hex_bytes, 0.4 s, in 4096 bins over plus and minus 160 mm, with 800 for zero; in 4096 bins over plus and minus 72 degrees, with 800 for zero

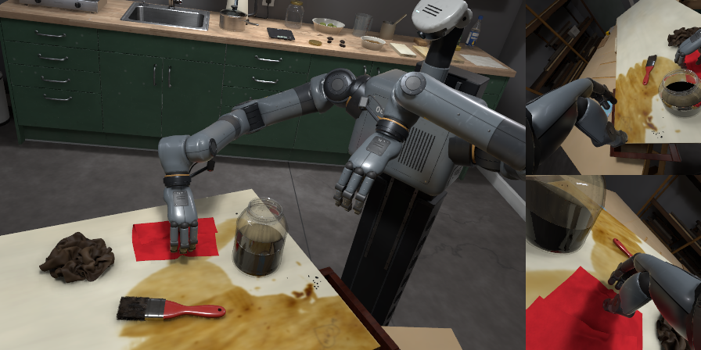R -88 739 830, 0 100 -1, 29 -1 -96, 29, tips 17 24 124, 26 69 125, 6 70 124, -15 70 121. L 257 496 751, 0 100 1, 62 -1 79, 58, tips 17 -10 124, 27 -84 125, 6 -84 125, -16 -84 121. Camera 1684, 7 53 84, 99 -14 0

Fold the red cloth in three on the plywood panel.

7FB7F98E18008007FFB2B8008008008008008008008008008008008007FE8008008008007FF663800800800800800800800800800800800800
